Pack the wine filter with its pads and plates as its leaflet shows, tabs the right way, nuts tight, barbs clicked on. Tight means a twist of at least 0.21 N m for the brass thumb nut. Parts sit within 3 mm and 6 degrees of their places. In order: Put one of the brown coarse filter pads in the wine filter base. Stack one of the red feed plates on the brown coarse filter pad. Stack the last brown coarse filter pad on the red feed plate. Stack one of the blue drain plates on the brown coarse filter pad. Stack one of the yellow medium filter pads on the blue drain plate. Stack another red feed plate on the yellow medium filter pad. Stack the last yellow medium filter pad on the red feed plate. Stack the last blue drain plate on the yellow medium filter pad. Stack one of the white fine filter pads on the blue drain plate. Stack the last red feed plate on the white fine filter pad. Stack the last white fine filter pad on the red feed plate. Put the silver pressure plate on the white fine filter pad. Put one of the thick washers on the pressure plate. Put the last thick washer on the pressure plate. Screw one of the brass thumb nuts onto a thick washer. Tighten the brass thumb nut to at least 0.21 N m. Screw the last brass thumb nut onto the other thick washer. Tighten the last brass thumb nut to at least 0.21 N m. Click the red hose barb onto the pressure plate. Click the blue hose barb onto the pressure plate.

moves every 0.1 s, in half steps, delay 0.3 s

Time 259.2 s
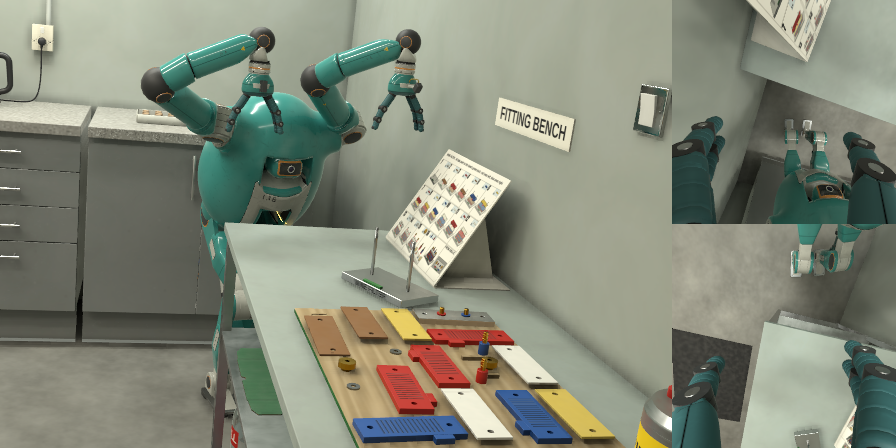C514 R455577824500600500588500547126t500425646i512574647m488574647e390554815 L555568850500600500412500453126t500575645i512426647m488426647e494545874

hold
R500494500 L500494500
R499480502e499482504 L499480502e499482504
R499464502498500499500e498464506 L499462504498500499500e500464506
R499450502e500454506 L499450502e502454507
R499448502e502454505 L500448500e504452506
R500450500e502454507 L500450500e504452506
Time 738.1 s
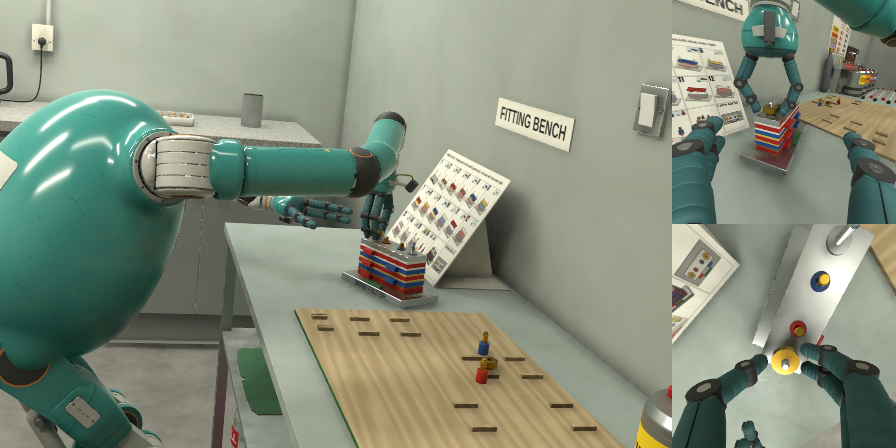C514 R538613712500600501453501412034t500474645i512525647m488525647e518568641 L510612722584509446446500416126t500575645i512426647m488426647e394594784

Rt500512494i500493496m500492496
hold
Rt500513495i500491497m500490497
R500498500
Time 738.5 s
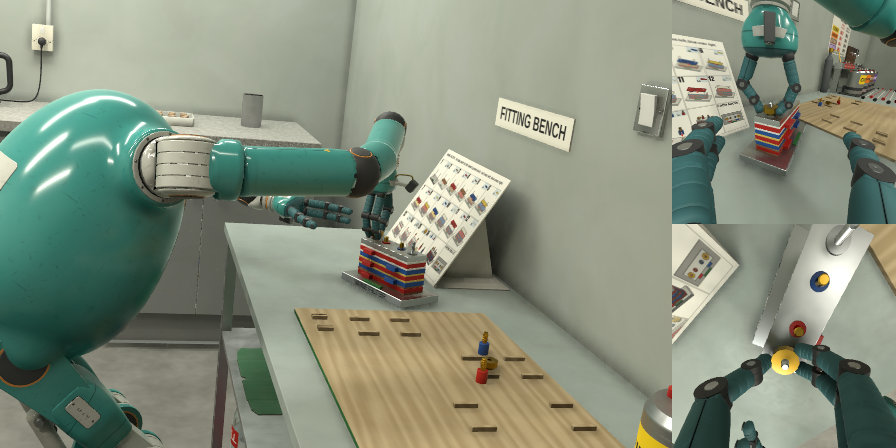C514 R538613712500600501453500412022t500480646i512519647m488519647e518568641 L510612722584509446446500416126t500575645i512426647m488426647e394594784

Rt500512496
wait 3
R500498500500516500500
R500498500500532500500
R500498500500538500500
R500498500500538500500
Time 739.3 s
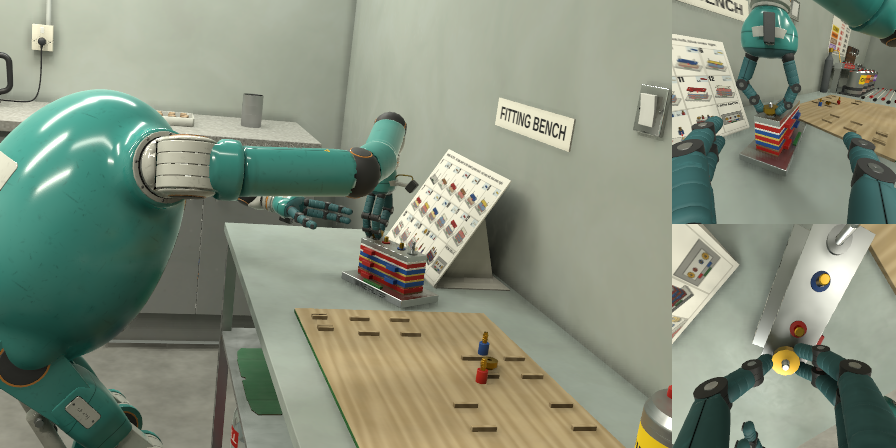C514 R538613712500600500452500412021t500481645i512519646m488519646e518568641 L510612722584509446446500416126t500575645i512426647m488426647e394594784

R500498500500540500500
R500498500500538500500
R500498500500528500500
R500498500500518500500
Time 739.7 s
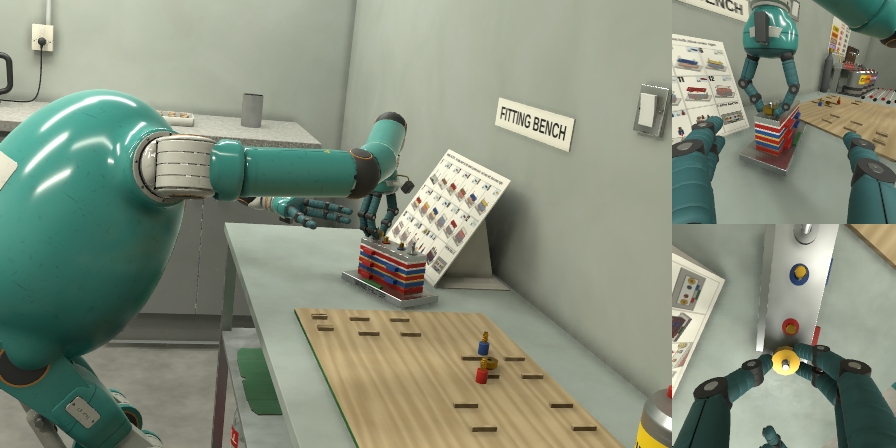C514 R538613712500600500430500429021t500481645i512518646m488519647e518569642 L510612722584509446446500416126t500575645i512426647m488426647e394594784

R500498500500514500500
R500498500500514500500
R500498500500514500500
R500498500500512500500
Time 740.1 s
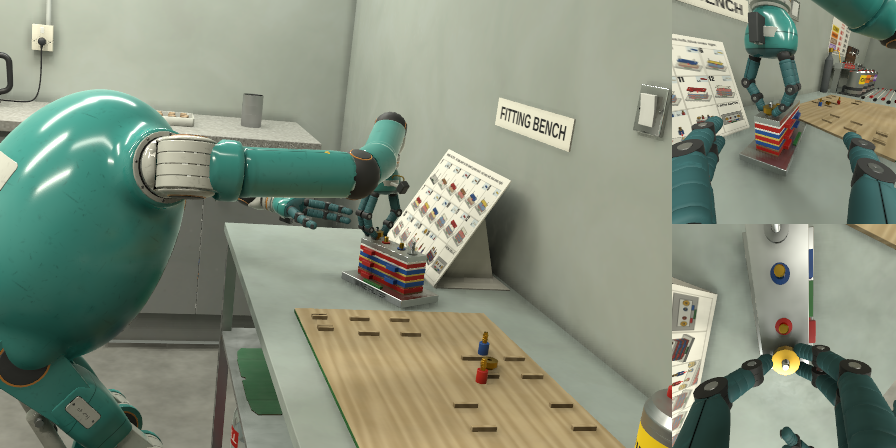C514 R538613712500600500418500443021t500481645i512518646m488519647e518569642 L510612722584509446446500416126t500575645i512426647m488426647e394594784

R500498500500512500500
R500498500500514500500m500489496
R500498500500514500500
R500498500500514500500
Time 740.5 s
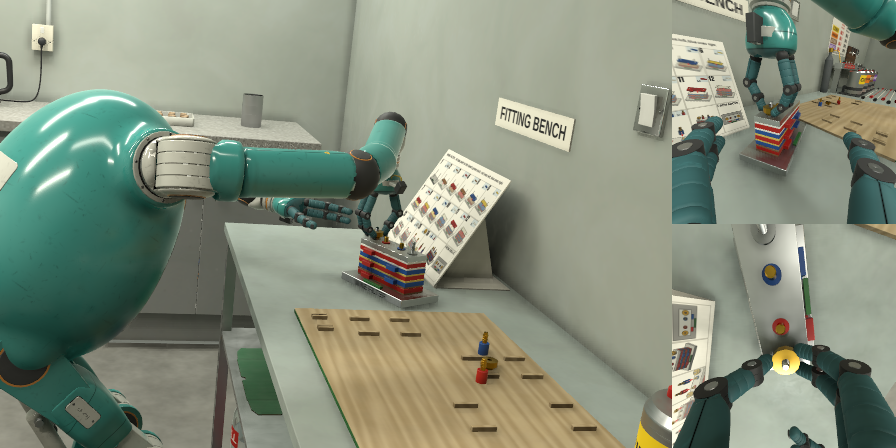C514 R538613712500600500413500450021t500481645i512519646m488519647e518570642 L510612722584509446446500416126t500575645i512426647m488426647e394594784

R500498500500514500500
R500498500500514500500
R500498500500514500500
R500498500500514500500
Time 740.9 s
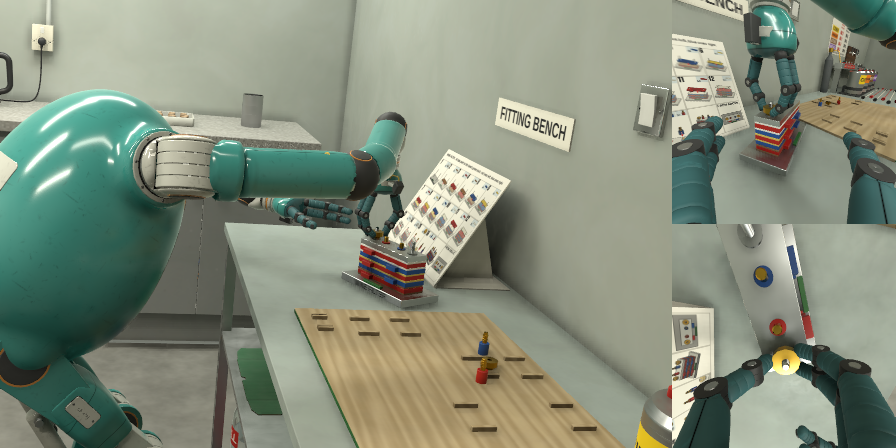C514 R538613712500600500409500460021t500481645i512519646m488519646e518570642 L510612722584509446446500416126t500575645i512426647m488426647e394594784

R500498500500514500500
R500498500500514500500
R500498500500512500500
R500498500500512500500
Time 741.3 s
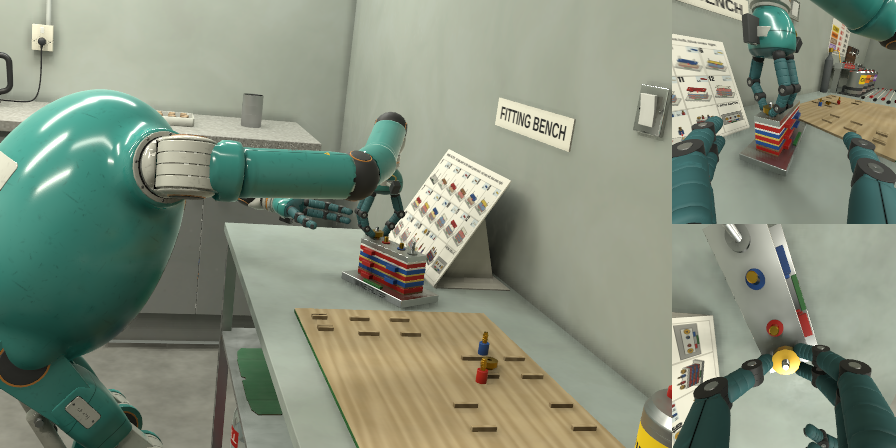C514 R538613712500600500405500468021t500481645i512519646m488519646e518570642 L510612722584509446446500416126t500575645i512426647m488426647e394594784

R500498500500514500500
R500500500500498500500
hold
hold
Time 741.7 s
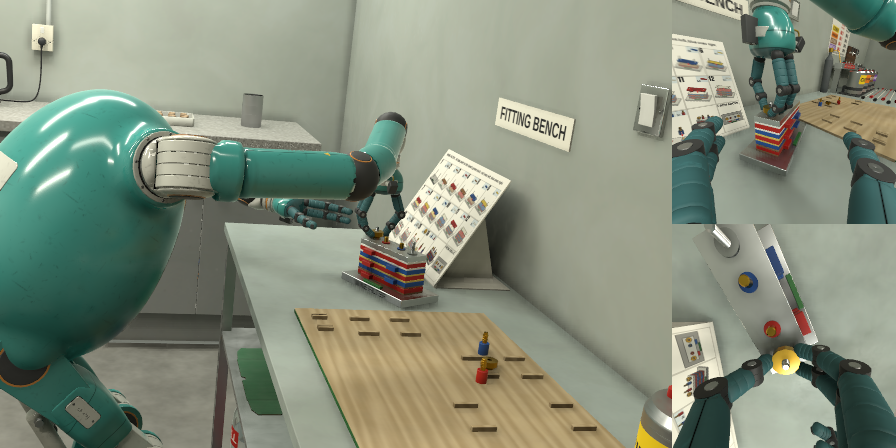C514 R538613712500600500403500477021t500481645i512519646m488519646e517570642 L510612722584509446446500416126t500575645i512426647m488426647e394594784

hold
hold
R500500500500508500500t500514495i500490497m500487496
R500500500500516500500t500516494i500489497m500486495
R500500500500520500500
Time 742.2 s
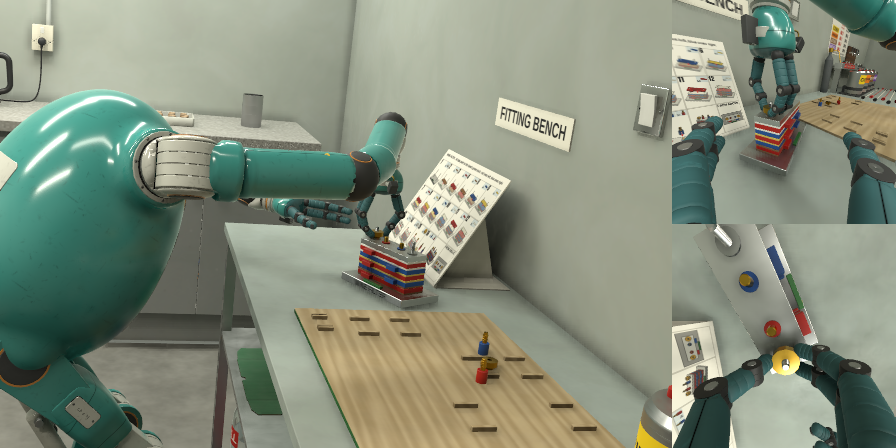C514 R538613712500600500403500475021t500481645i512519646m488519646e517570642 L510612722584509446446500416126t500575645i512426647m488426647e394594784

R500500500500522500500
R500500500500522500500i500488496
R500500500500520500500
R500500500500512500500
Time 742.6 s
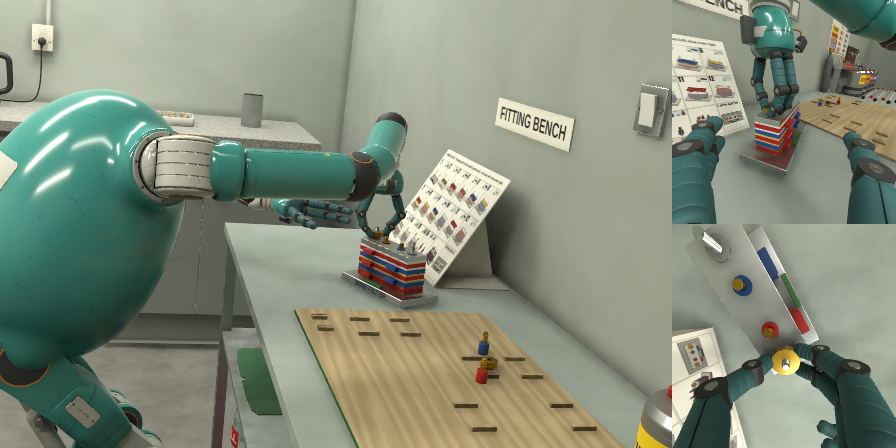C514 R538613712500600500401500486020t500481645i512518646m488518646e517571642 L510612722584509446446500416126t500575645i512426647m488426647e394594784

hold
hold
R500500500500510500500
R500498500500518500500
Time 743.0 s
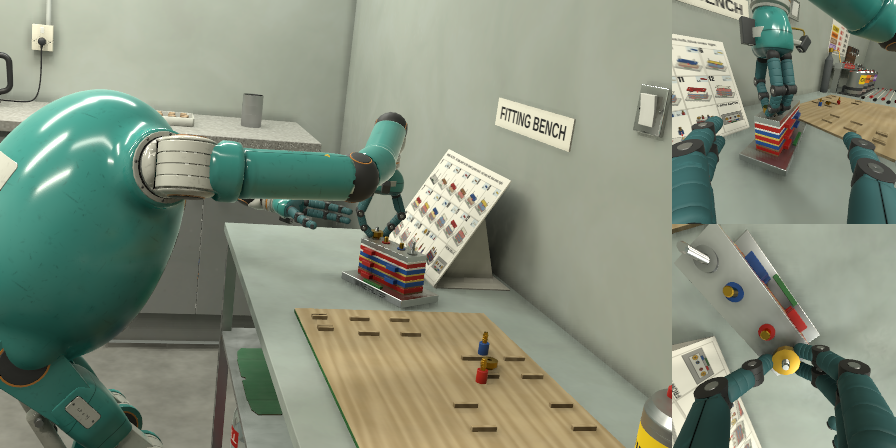C514 R538613712500600500400500496020t500481645i512518646m488518646e517571642 L510612722584509446446500416126t500575645i512426647m488426647e394594784

R500500500500520500500
R500500500500520500500
R500498500500522500500
R500500500500520500500
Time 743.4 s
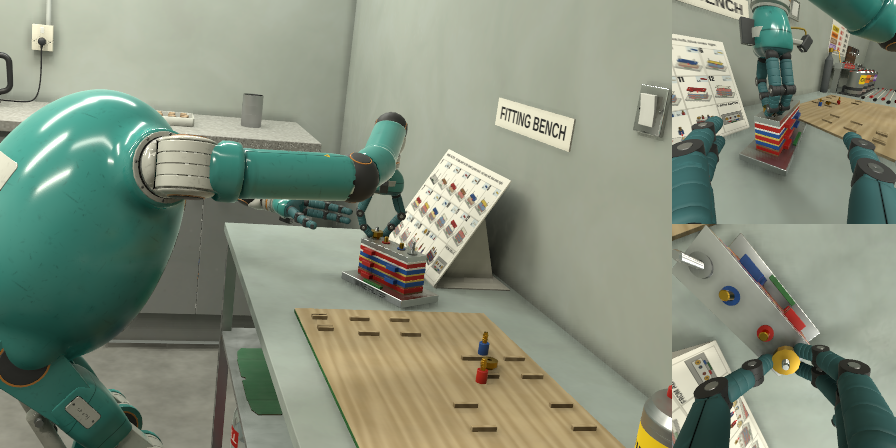C514 R538613712500600500400500504020t500481645i512518646m488518646e517571642 L510612722584509446446500416126t500575645i512426647m488426647e394594784

R500500500500512500500
hold
hold
hold
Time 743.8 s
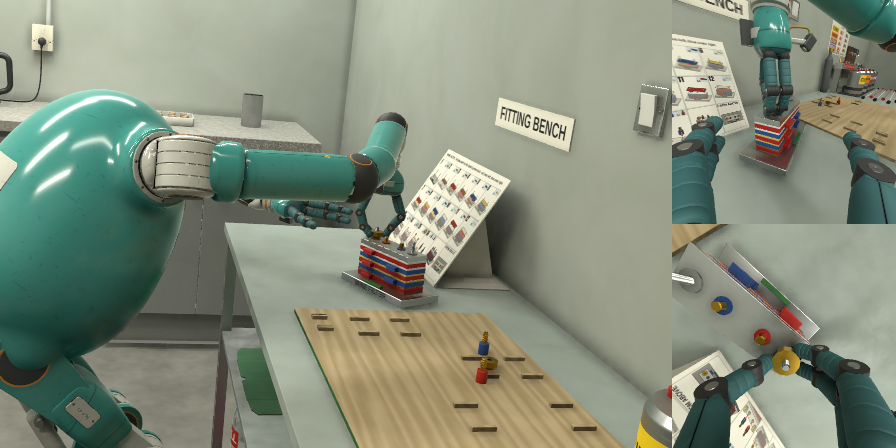C514 R538613712500600500402500518020t500481645i512518646m488519646e517571642 L510612722584509446446500416126t500575645i512426647m488426647e394594784

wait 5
R501498503500506500500
R501498503500510500500
R499500502501512498500i500490496m500485494
R501500503501514498500
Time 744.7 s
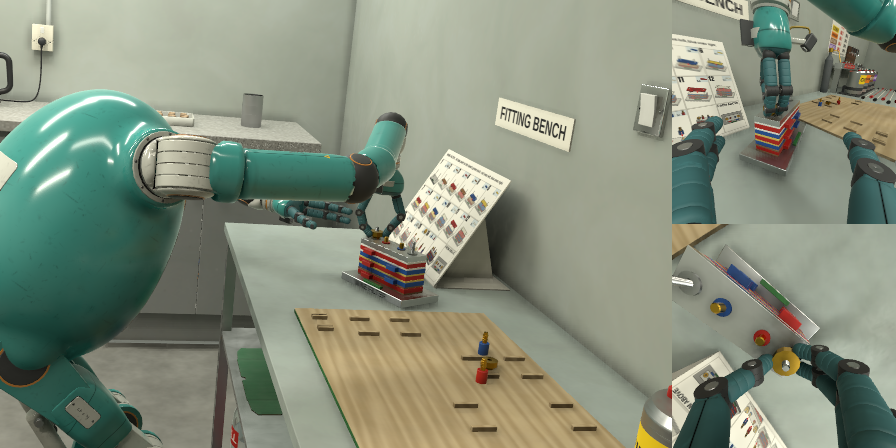C514 R538613712500600500402500519020t500481645i512518646m488519646e517571642 L510612722584509446446500416126t500575645i512426647m488426647e394594784

R501500503500514500500
R501498503500512500500
R501498503502512501500
R500498504502514501500
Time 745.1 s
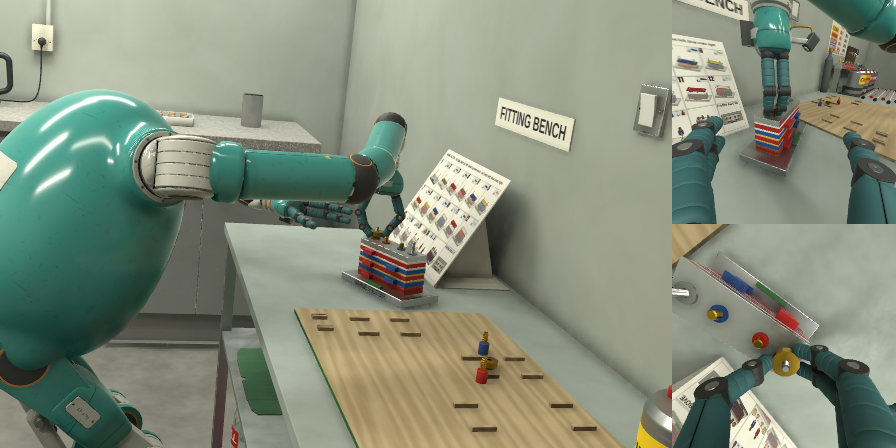C514 R538613711500600500404500528020t500481645i512517646m488519646e517572642 L510612722584509446446500416126t500575645i512426647m488426647e394594784

R500498504501514498500
R500498504501512498500
R500498504500510500500
R500498504500508500500
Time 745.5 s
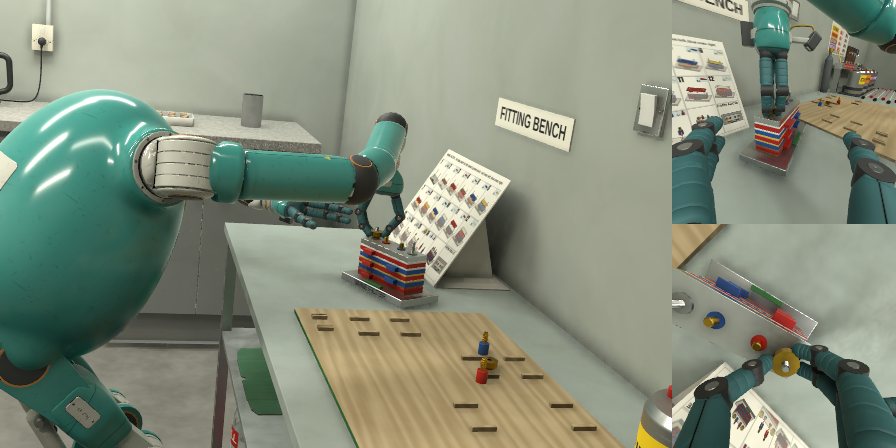C514 R538613711499600500407499537020t500481645i512517646m488519646e517572642 L510612722584509446446500416126t500575645i512426647m488426647e394594784

R501498503500506500500
hold
R501500503502504501500
R501500503500506500500
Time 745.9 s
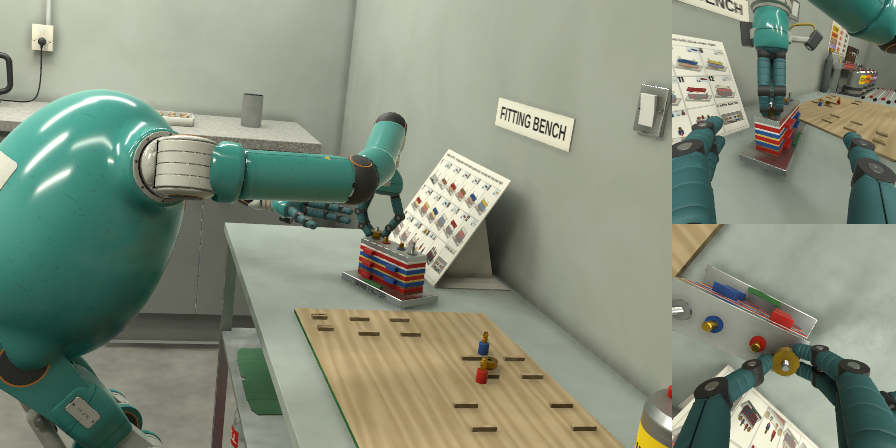C514 R538613712500600500409500542020t500481645i512517646m488518646e517572642 L510612722584509446446500416126t500575645i512426647m488426647e394594784

hold
hold
Rt500512495i500493498m500489496
Rt500504499i500498500m500496499
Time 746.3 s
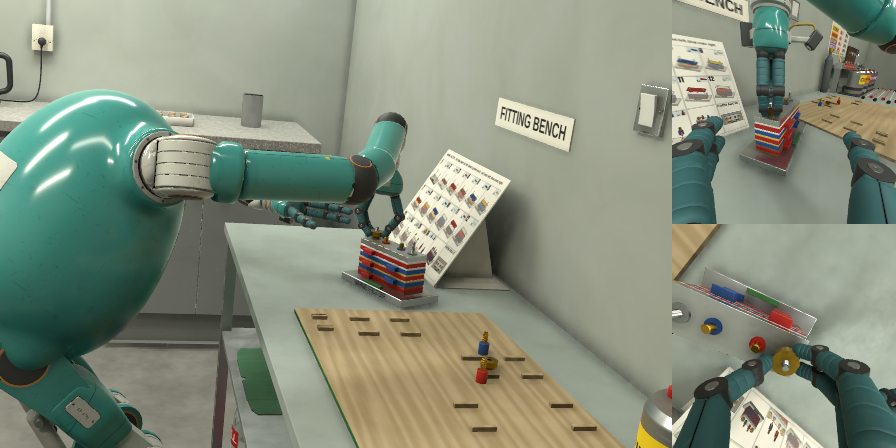C514 R538613712500600500411500545020t500481645i512517646m488518646e517572642 L510612722584509446446500416126t500575645i512426647m488426647e394594784

Rt500499500i500501500m500501500
Rt500498500i500502500m500502500
Rt500497500i500503500m500503500
R500500500t500496500i500504500m500504500
Rt500495500i500506500m500504500
Ri500504500m500504500
hold
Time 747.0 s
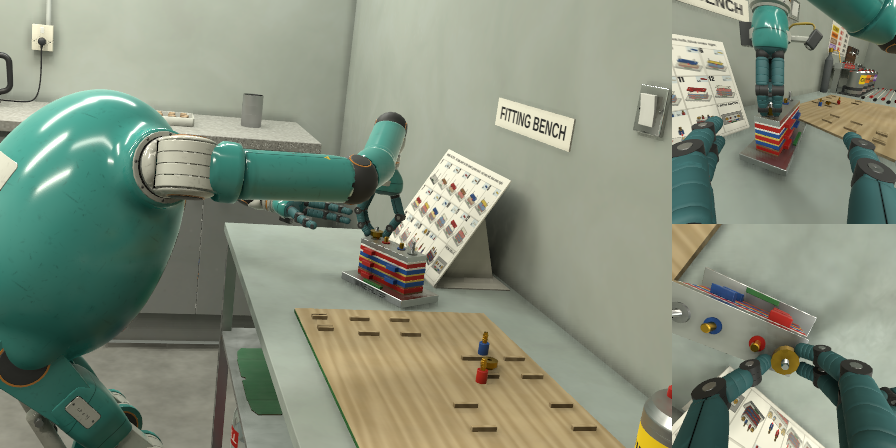C514 R538613712500600500411500545025t500478645i512520646m488520646e517572643 L510612722584509446446500416126t500575645i512426647m488426647e394594784

hold
R500500500500494500500
R500500500500460500500
R502500501502424501500
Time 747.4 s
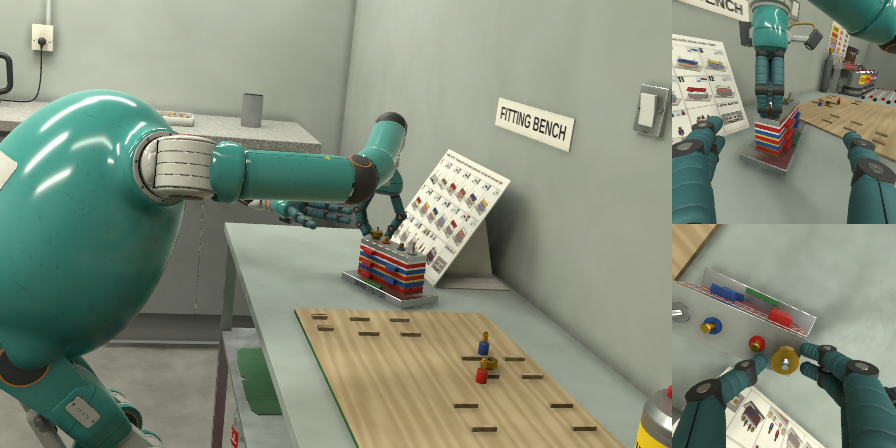C514 R538613712500600500411500545035t500473645i512525647m488525646e517572642 L510612722584509446446500416126t500575645i512426647m488426647e394594784

R501500503502406501500e501488496
R501500503501402498500
R499498502501402498500
R499500502500410500500
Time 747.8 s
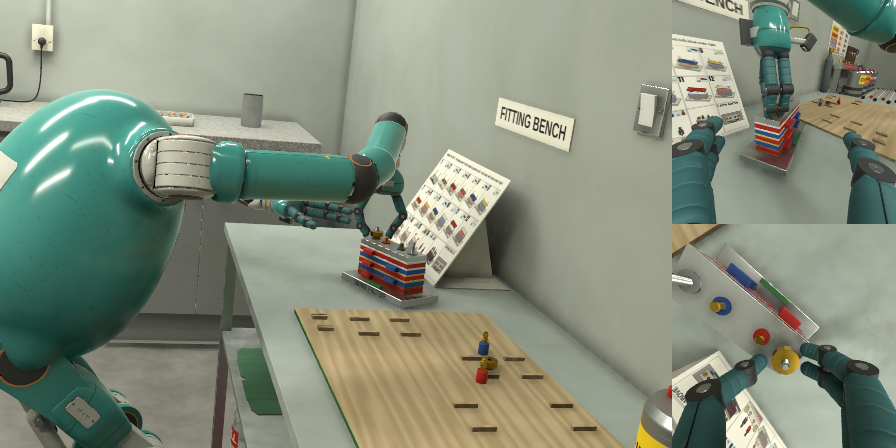C514 R538613712499600500400499509035t500473645i512525647m488526646e517572642 L510612722584509446446500416126t500575645i512426647m488426647e394594784

R500500500500444500500
R500500500500480500500
R500500500500496500500
Rt500504500i500496500m500497500
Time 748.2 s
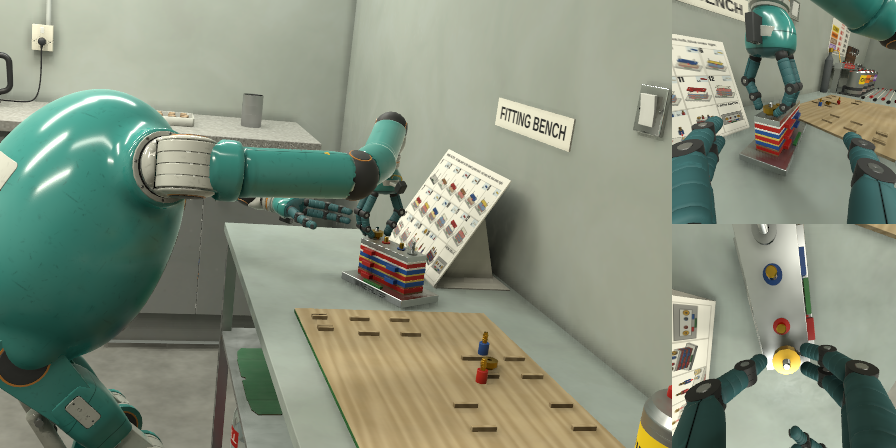C514 R538613712500600500416500446035t500473645i512525647m488526646e517570642 L510612722584509446446500416126t500575645i512426647m488426647e394594784

Rt500505500i500495500m500496500
Rt500505500i500495500
Rt500505500i500495500m500496501
Rt500505500i500499500m500496501
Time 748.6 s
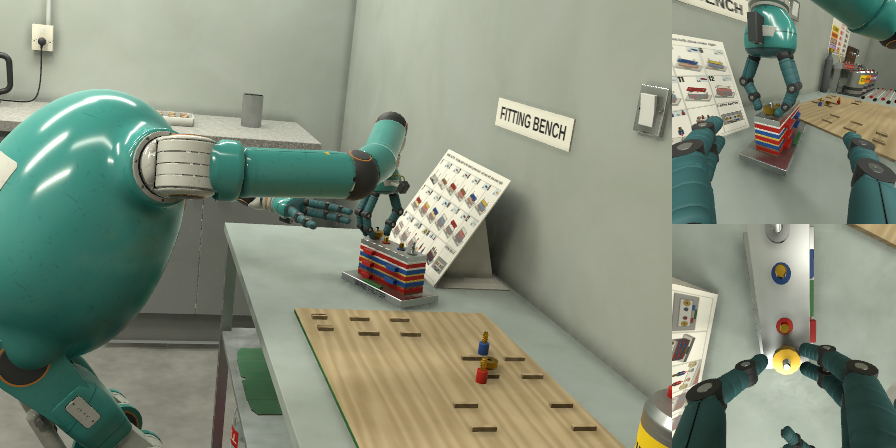C514 R538613712500600500418500442032t500475645i512524647m488524646e517570642 L510612722584509446446500416126t500575645i512426647m488426647e394594784

Rt500505500m500496500
Rt500499500m500498500
Rt500509497i500491498m500493498
Rt500517493i500485495m500486495
Rt500518493i500485495
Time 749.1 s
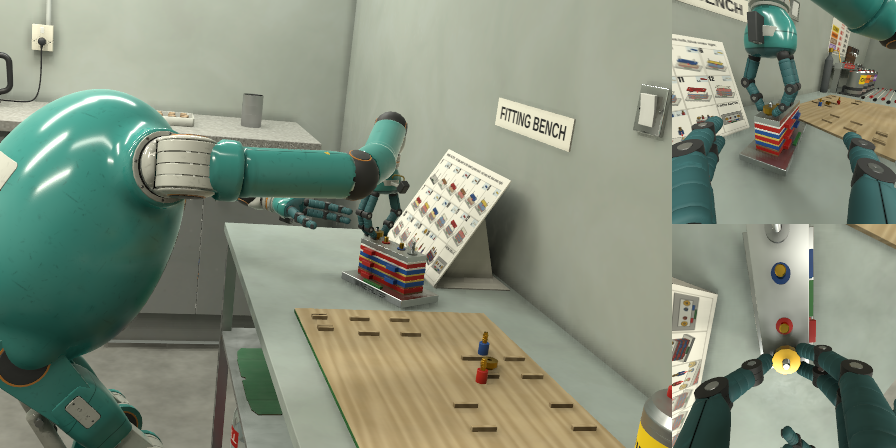C514 R538613712500600500418500442021t500481645i512520647m488519647e517570642 L510612722584509446446500416126t500575645i512426647m488426647e394594784

Ri500485495m500486495
Rt500517493
hold
Rt500518492m500486495
hold
Rt500519492i500484495m500485495
Ri500484494
Rt500519491i500483494m500484494
Rt500520491
hold
Rt500521491m500483494
Rt500521490i500482493
R500500500500502500500m500483493
R500500500500508500500
R500500500500516500500
R500500500500520500500
R500498500500520500500t500523489i500481493m500481493
R500498500500520500500
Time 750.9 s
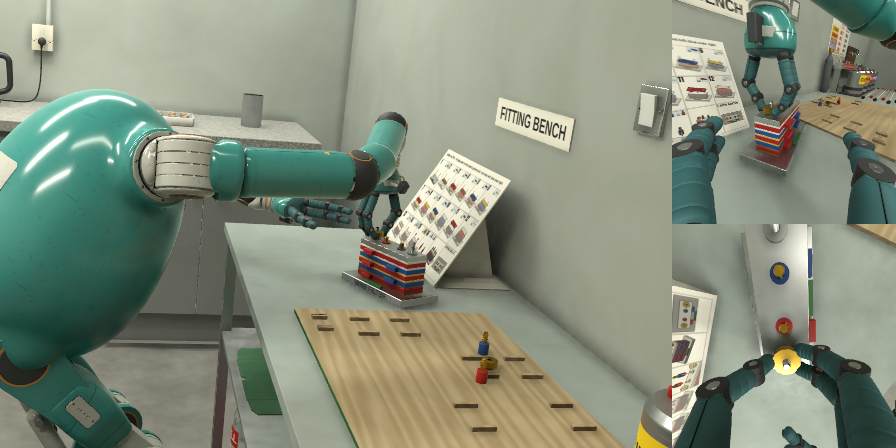C514 R538613712500600500417500444019t500482645i512519646m488519646e517570642 L510612722584509446446500416126t500575645i512426647m488426647e394594784

R500500500500520500500
R500500500500516500500
R499500502500512500500
R499500502500508500500
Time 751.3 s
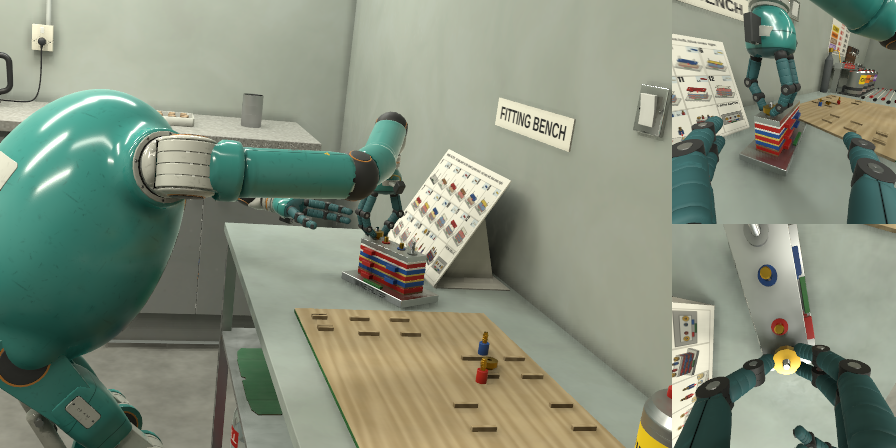C514 R538613712500600500410500457019t500482645i512519646m488519647e517570642 L510612722584509446446500416126t500575645i512426647m488426647e394594784

R499500502500508500500
R499500502500508500500
R499500502500508500500
R499500502500508500500
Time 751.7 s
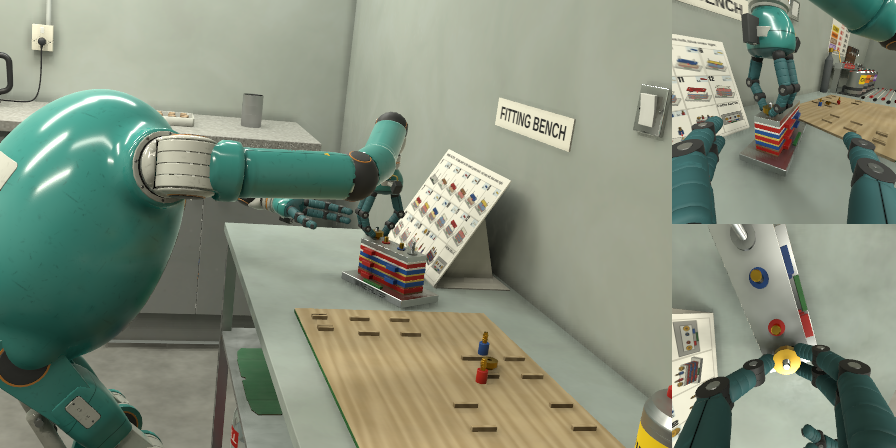C514 R538613712500600500406500465019t500482645i512519646m488519647e517570642 L510612722584509446446500416126t500575645i512426647m488426647e394594784

R499500502500508500500
R499500502500508500500
R500500500501508498500
R500500500501508498500
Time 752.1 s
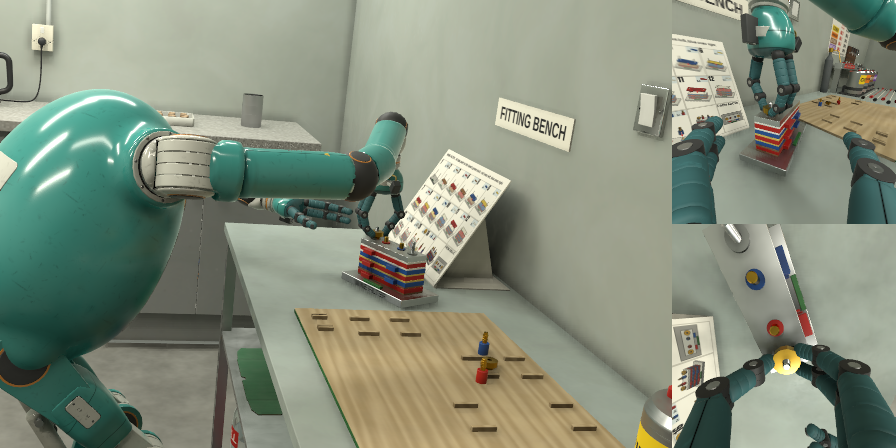C514 R538613712500600500405499469019t500482645i512519646m488519647e517570643 L510612722584509446446500416126t500575645i512426647m488426647e394594784

R499500502500508500500
R499500502500510500500
R499500502502510501500
R500500500500500500500
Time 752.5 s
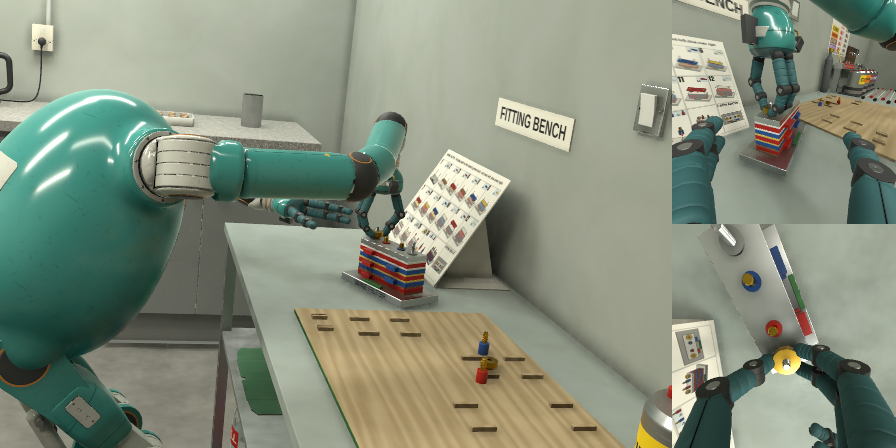C514 R538613712500600500404500474019t500482645i512519646m488519647e517571642 L510612722584509446446500416126t500575645i512426647m488426647e394594784

hold
hold
hold
hold
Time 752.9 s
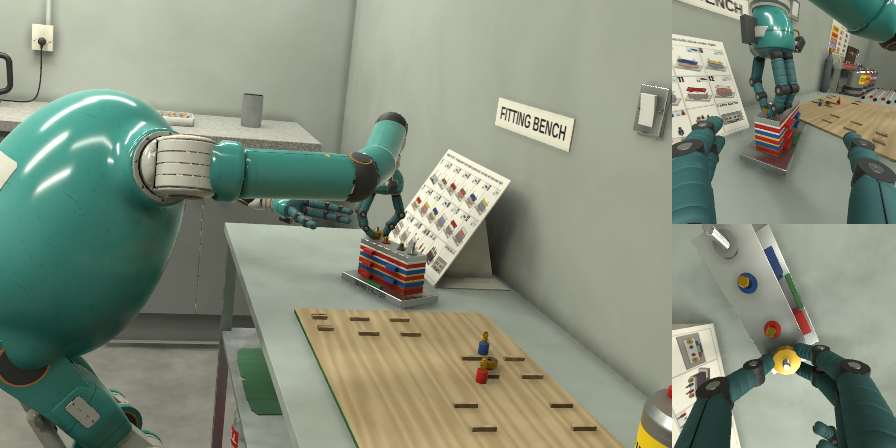C514 R538613712500600500403500477019t500482645i512518646m488519647e517571642 L510612722584509446446500416126t500575645i512426647m488426647e394594784

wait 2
R500500500500510500500
R500500500500518500500
R500500500500522500500
R500500500500522500500
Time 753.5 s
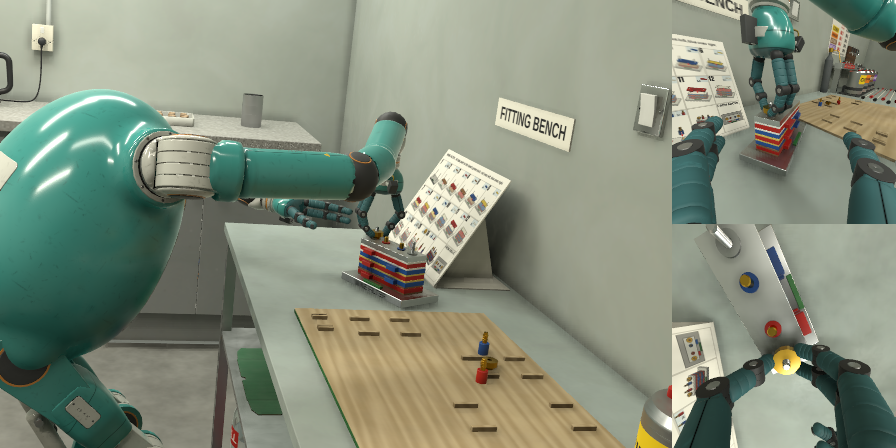C514 R538613712500600500403500477019t500482645i512519646m488519647e517571642 L510612722584509446446500416126t500575645i512426647m488426647e394594784

R500500500500522500500
R499500502500522500500
R499500502500516500500
R499500502500512500500
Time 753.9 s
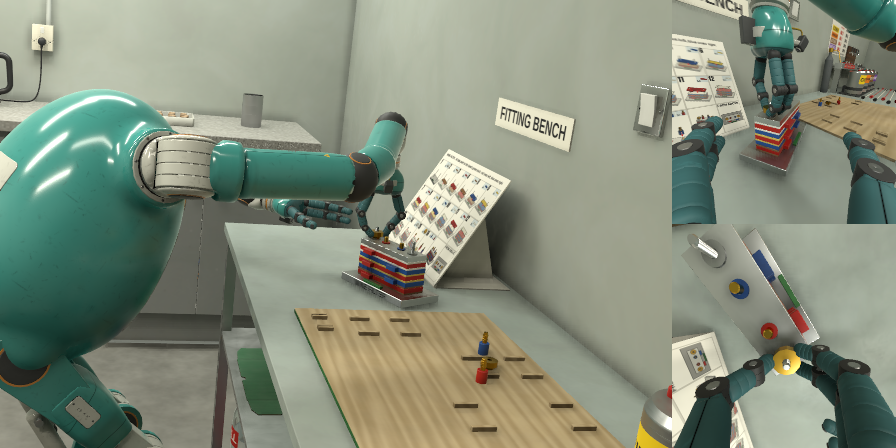C514 R538613712500600500400500491019t500482645i512518646m488519647e517571642 L510612722584509446446500416126t500575645i512426647m488426647e394594784

R500500500500510500500
R500500500501508498500
R499500502501508498500
R499500502500510500500
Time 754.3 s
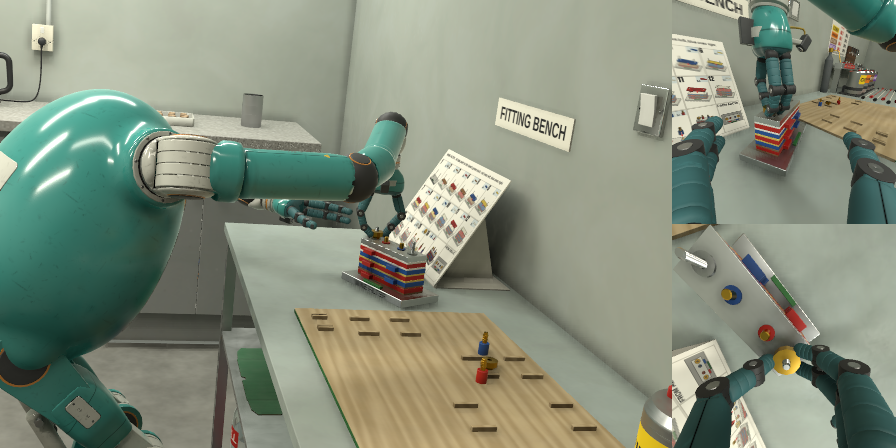C514 R538613712500600500400500501019t500482645i512518646m488519647e517571643 L510612722584509446446500416126t500575645i512426647m488426647e394594784

R499500502500510500500
R499500502500508500500
R500500500500508500500
R500500500500508500500
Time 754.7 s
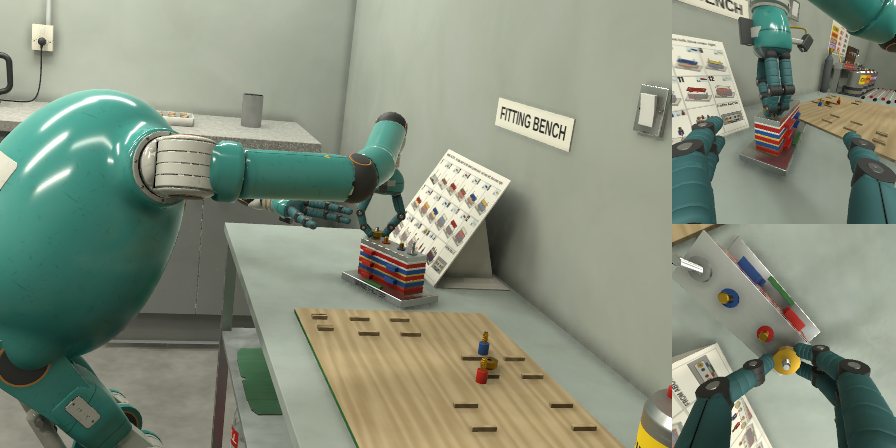C514 R538613712500600500400500507019t500482645i512518646m488519647e517571643 L510612722584509446446500416126t500575645i512426647m488426647e394594784

R499500502500508500500
R499500502500510500500
R499500502500516500500
R500500500500500500500
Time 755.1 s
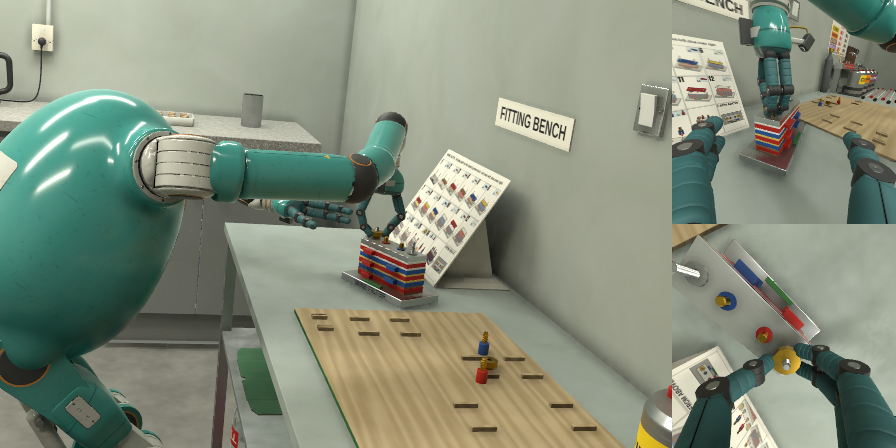C514 R538613712500600500401500511019t500482645i512518646m488519647e517572643 L510612722584509446446500416126t500575645i512426647m488426647e394594784

hold
hold
hold
hold
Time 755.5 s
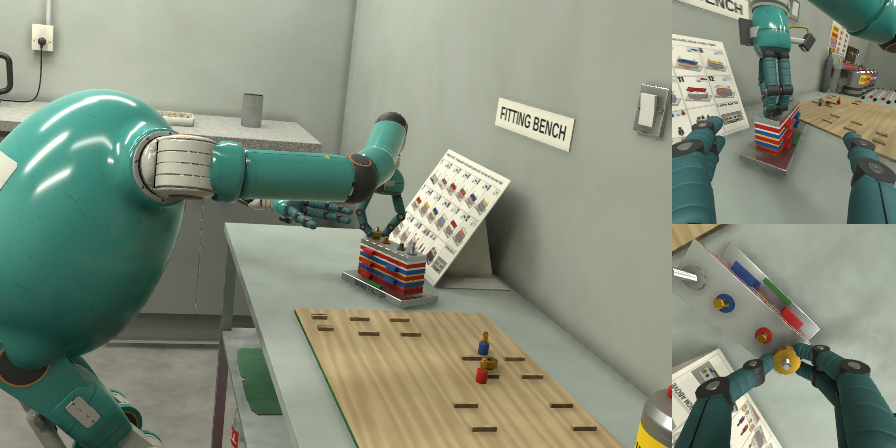C514 R538613712500600500401500513019t500482645i512518646m488519647e517572643 L510612722584509446446500416126t500575645i512426647m488426647e394594784

R500500500500506500500
R500500500500510500500
R500500500500512500500
R500500500500512500500
R500500500500512500500
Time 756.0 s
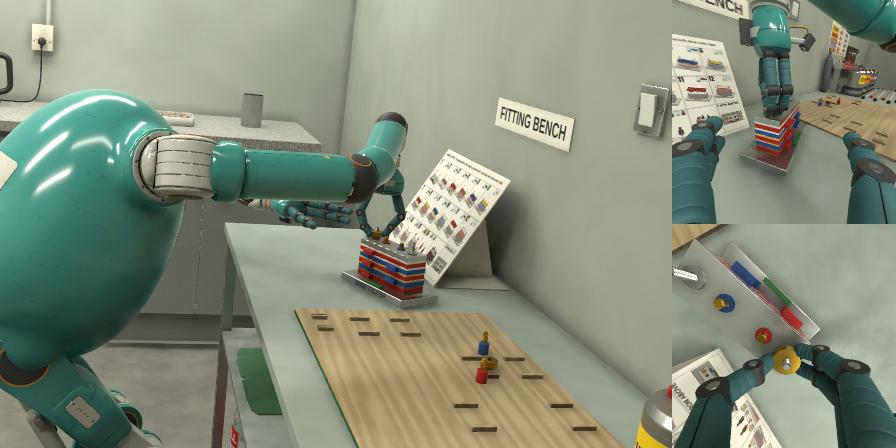C514 R538613712500600500401500515019t500482645i512518646m488519647e517572643 L510612722584509446446500416126t500575645i512426647m488426647e394594784

R499500502500512500500
hold
hold
Rt500518492i500486495m500485494
